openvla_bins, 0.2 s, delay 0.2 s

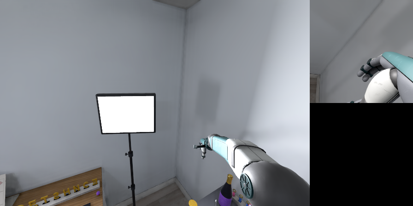R 313 326 755, 2 90 44, 23 -43 87, 57, tips 15 11 124, 24 83 125, 6 82 125. Base. Head 8 16. Camera 1043, 0 -96 -28

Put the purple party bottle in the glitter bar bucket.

163 155 138 121 138 134 151 128 128 128 128 128 128 128 128 128 128 128 128 128 128
